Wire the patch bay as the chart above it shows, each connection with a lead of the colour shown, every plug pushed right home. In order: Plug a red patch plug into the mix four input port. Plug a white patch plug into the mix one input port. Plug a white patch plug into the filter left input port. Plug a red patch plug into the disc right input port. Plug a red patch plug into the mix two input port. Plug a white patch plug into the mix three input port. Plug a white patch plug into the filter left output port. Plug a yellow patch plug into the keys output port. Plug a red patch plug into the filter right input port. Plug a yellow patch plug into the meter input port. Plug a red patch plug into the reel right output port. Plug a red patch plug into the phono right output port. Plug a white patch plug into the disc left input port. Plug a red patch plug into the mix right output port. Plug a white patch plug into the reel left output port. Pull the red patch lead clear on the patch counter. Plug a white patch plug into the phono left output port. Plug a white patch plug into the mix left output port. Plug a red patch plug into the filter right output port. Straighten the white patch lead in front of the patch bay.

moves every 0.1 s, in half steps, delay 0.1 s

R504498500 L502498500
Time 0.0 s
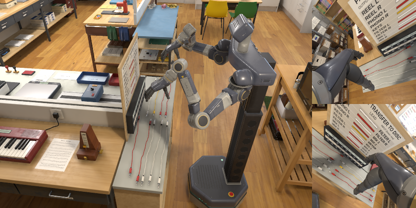C537 R526695632500600500400500501096t515488623i521606624m504606625r487607622l472604602e565691692 L501698529500600500600500498096t515512623i521394624m504394625r487393622l472396602e555709492

R508498499 L508498499
R514500500e509492509 L516500500e507496489
R524500501e518482518 L526500499e514492478
R534496500e525474521 L536500500e519492472
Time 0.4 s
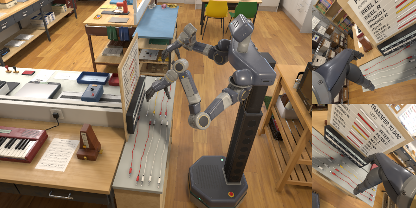C537 R528695633500600500400500501096t515488623i521606624m504606625r487607622l472604602e565691693 L503698529500600500600500498096t515512623i521394624m504394625r487393622l472396602e556709491

R534496498e522476518 L534500500e517490474
R524498497e517482512 L524498499e512490483
R512500499e511490507 L512498499e505494493
Le502498498
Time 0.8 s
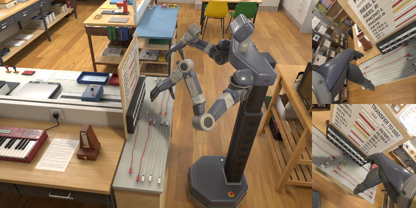C537 R533695632500600500400500501096t515488623i521606624m504606625r487607622l472604602e570685697 L509698528500600500600500498096t515512623i521394624m504394625r487393622l472396602e559707486

hold
hold
hold
R506498499
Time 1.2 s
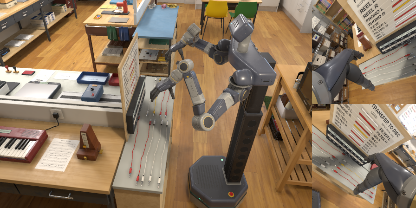C537 R533695632500600500400500501096t515488623i521606624m504606625r487607622l472604602e571685697 L508698528500600500600500498096t515512623i521394624m504394625r487393622l472396602e560707485

L504498502
L506496501
hold
L504498500
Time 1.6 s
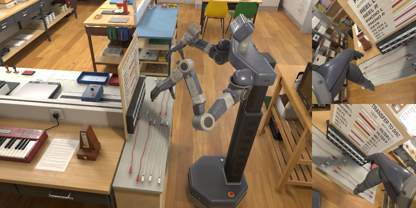C537 R534695632500600500400500501096t515488623i521606624m504606625r487607622l472604602e570685697 L509698529500600500600500498096t515512623i521394624m504394625r487393622l472396602e559707486

hold
hold
B503500498
B512500490
B524500479
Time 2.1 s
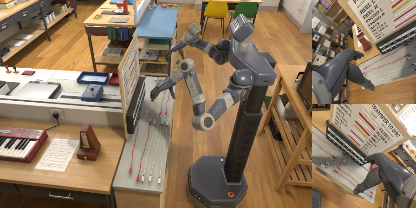C537 R533695633500600500400500502096t515488623i521606624m504606625r487607622l472604602e570685697 L509697529500600500600500498096t515512623i521394624m504394625r487393622l472396602e559707486

B533501471
B535501469
B531500474
B520500484
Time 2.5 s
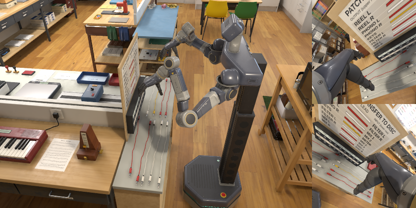C537 R522695642501600500401501510096t515488623i521606624m504606625r487607622l472604602e567685702 L488698540501600500599499489096t515512623i521394624m504394625r487393622l472396602e539707492

hold
hold
hold
hold
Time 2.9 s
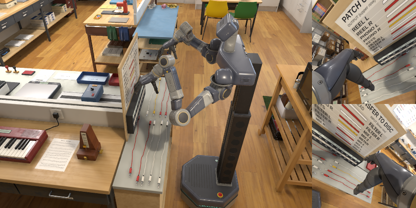C537 R522695644500600500401500512096t515488623i521606624m504606625r487607622l472604602e565685704 L487697543500600500599500488096t515512623i521394624m504394625r487393622l472396602e531706495

hold
hold
hold
hold
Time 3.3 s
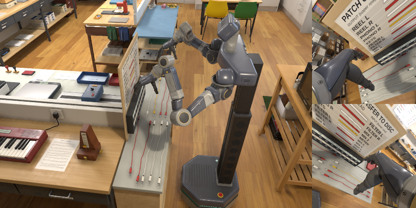C537 R520695644501600500401501512096t515488623i521606624m504606625r487607622l472604602e565685704 L485698543501600500599499488096t515512623i521394624m504394625r487393622l472396602e531707495

hold
hold
R502502500 L502502500
R498516500e498516498 L498516500e498516502
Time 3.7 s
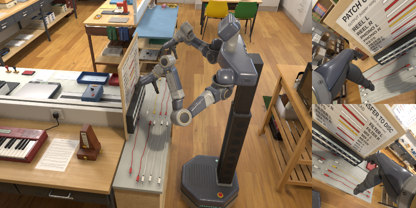C537 R522695643500600500401500512096t515488623i521606624m504606625r487607622l472604602e565685704 L486697543500600500599500488096t515512623i521394624m504394625r487393622l472396602e531707495

R498532500e498534498 L498532500e498532502
R502540500e500542500 L500540500e500540500
R504538499e500540500 L504538499e500538500
R504528499e500530500 L506528501e498530500
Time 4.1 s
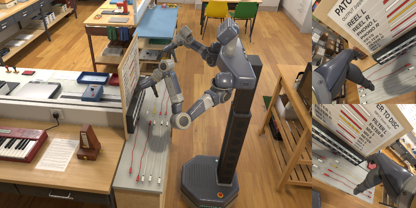C537 R521702644500600500401500512096t515488623i521606624m504606625r487607622l472604602e565691704 L485705543500600500599500488096t515512623i521394624m504394625r487393622l472396602e531713495

R504512499e498516498
L502500500
hold
hold
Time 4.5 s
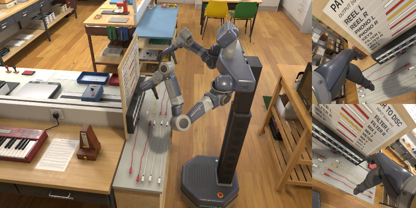C537 R521705643500600500401500512096t515488623i521606624m504606625r487607622l472604602e565695704 L486707543500600500599500488096t515512623i521394624m504394625r487393622l472396602e531716495

hold
E501499
E510492
E521484
E525481
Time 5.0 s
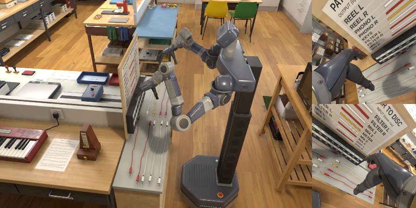C537 R521705643500600500401500512096t515488623i521606624m504606625r487607622l472604602e565695704 L486708543500600500599500488096t515512623i521394624m504394625r487393622l472396602e531716495

hold
hold
hold
hold
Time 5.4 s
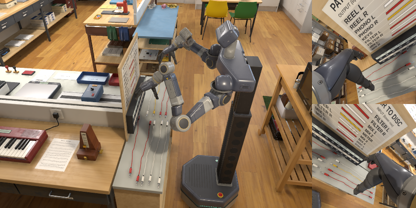C537 R521705643500600500401500512096t515488623i521606624m504606625r487607622l472604602e565695704 L486708543500600500599500488096t515512623i521394624m504394625r487393622l472396602e531716495

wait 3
R503504512504498500500e522494511 L504506487496502500500e512498484
R506510530506496501500e547486524 L504512471492504503500e527492460
R508518551512496500500e567496534 L508520449487506506500e544498446
R511528573518494502500e571520533 L511530428481508506500e552516447
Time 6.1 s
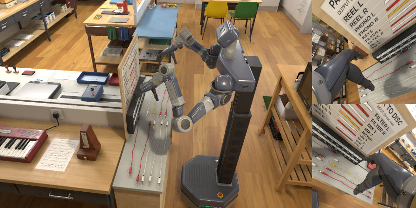C537 R521706647500600502401500511096t515488623i521606624m504606625r487607622l472604602e570693707 L486709540499600497599500486096t515512623i521394624m504394625r487393622l472396602e534716491

R509536588520490501500e572544531 L511538414479510507500e561532452
R508542594522490501500e576554525 L511544408477510507500e569540455
R508546596524490501500e581556520 L510546404475510507500
R510546594524490501500e580556512 L510548404475512507500
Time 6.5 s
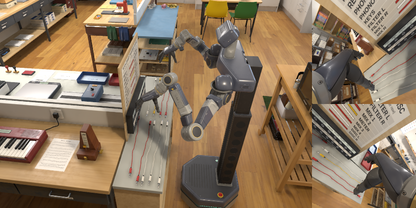C537 R523714666499599517400498504096t515488623i521606624m504606625r487607622l472604602e586701714 L487717522494598481598503479096t515512623i521394624m504394625r487393622l472396602e548721479

R510546594525490503500e583552504 L514550403475512507500
R509546592525490503500e582552498 L514552405475510509500
R509548592522490501500e577552490 L513554408475510509500
R508548594522490501500e575550485 L511558410475510507500
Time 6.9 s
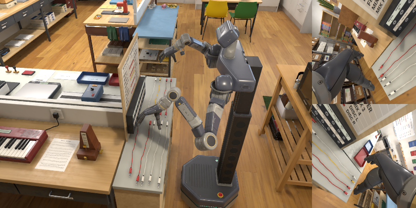C537 R524724687496594534400497496096t515488623i521606624m504606625r487607622l472604602e605713715 L489728500486592464595503471096t515512623i521394624m504394625r487393622l472396602e566732473

R506550596524490501500e570546481 L509560410475510507500
R506552594525490503500 L509560410475510507500
R508552594523490503500 L511560410477510507500
R510554594522492501500 L511556414477510507500
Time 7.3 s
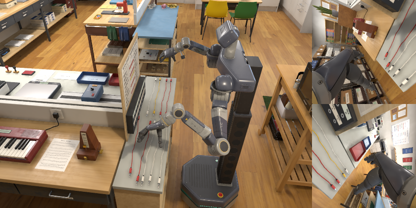C537 R525735709492586550401498488096t515488623i521606624m504606625r487607622l472604602e620724711 L491741479478583449593502463096t515512623i521394624m504394625r487393622l472396602e584744476

R511554589522492501500e547534470 L509548424479510507500
R509552586522490501500e541528473 L508540438485508506500
R507548576518492502500e529524476 L507528457489506505500e518528528
R505542560514494502500 L505518473492504503500e503526524
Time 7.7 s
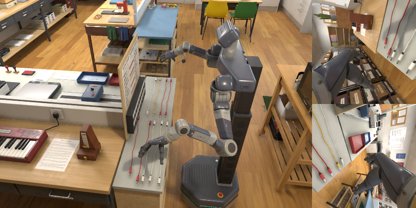C537 R526747729488577563402500481096t515488623i521606624m504606625r487607622l472604602e630732704 L492752462470573439590500456096t515512623i521394624m504394625r487393622l472396602e596752482

R503528542512496500500 L502508488e500512512
R503516526508496501500
R503506512
hold
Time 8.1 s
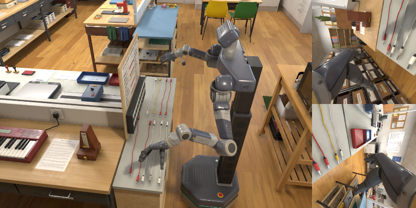C537 R527754740485571569403501477096t515488623i521606624m504606625r487607622l472604602e633735701 L492754459468571437589500454096t515512623i521394624m504394625r487393622l472396602e596755485

hold
hold
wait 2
L500500500
hold
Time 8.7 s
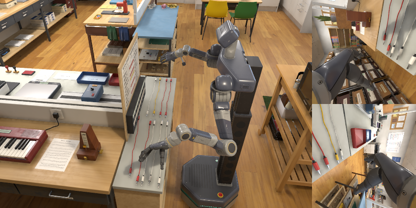C537 R527754740484571569403501477096t515488623i521606624m504606625r487607622l472604602e633735701 L492754459468571437589500455096t515512623i521394624m504394625r487393622l472396602e596755485

R504496500 L500500500
hold
R502498500
hold
Lm500501500
Li498500500m500515500r500508501l500501501
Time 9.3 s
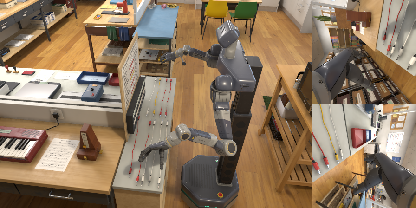C537 R527753740484571569403501477096t515488623i521606624m504606625r487607622l472604602e633735701 L492754459468571437589500455096t515512623i521394624m504394625r487393622l472396602e596755485

Li496500500m500547485r500538496l502520507
Li495500500m501554465r502563471l505552498
Lm502540454r502552450l507562471
Li498500500m502517465r502525452l505540452
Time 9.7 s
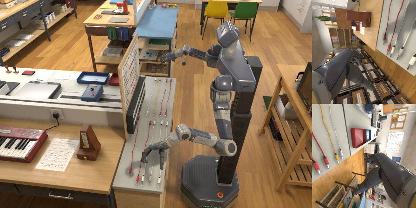C537 R527753740484571569403501477096t515488623i521606624m504606625r487607622l472604602e633735701 L492754459468571437589500455080t515512623i517394624m504440609r487436615l474422609e596755485

Lr501504474l502512464
Ll500499484
Lm500500499
Rm500499500 Lr500500499l500499497
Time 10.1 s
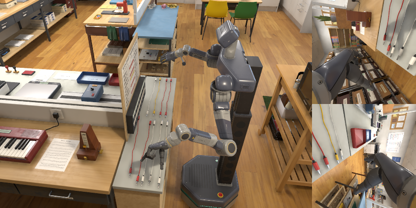C537 R527753740484571569403501477096t515488623i521606624m504606625r487607622l472604602e633735701 L492754459468571437589500455071t515512623i515395624m506457574r490460567l478461562e596755485

Ri498500500m500485500r500492501l500499501
Ri496500500m500453485r500462496l502480507
Ri495500500m501446465r502438471l505448498
Rm502460454r502448450l507438471
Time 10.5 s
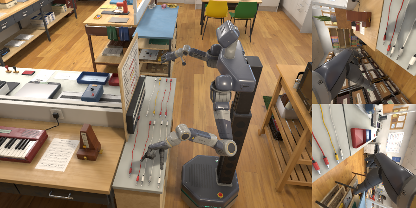C537 R527753740484571569403501477085t515488623i518605624m504571618r487579621l473591608e633735701 L492754459468571437589500455072t515512623i515394624m506457575r490460566l478461560e596755485

Ri498500500m502483465r503475452l505460452
Rr501496474
hold
Rm500500499r500500498l501500498
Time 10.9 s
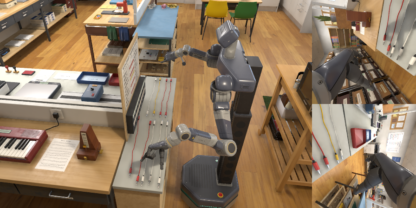C537 R527753740484571569403501477071t515488623i515605624m506543575r490540568l478538563e633735701 L492754459468571437589500455072t515512623i515394624m506457575r490460566l478461560e596755485

Rr500500499l501500498 L503498508t500492502i500508502
L503498522500498500500t500488502i500511502e486520520
Rl500501498 L503498544500496500500t500488501i500512501e482530533
L507498570500496500500t500490500i500511500
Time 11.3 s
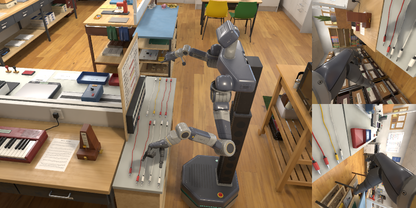C537 R527753740484571569403501477072t515488623i515606624m506543575r490540566l479538560e633735701 L492754462469571437590500455057t515503625i515404626m506457575r490460566l478461560e595757487

L509498590500494500500t500491499i500510499
L511500601500494500500t500490500i500511500
L513500605500494500500t500489500i500512500
L513500607500494500500t500489500i500512500
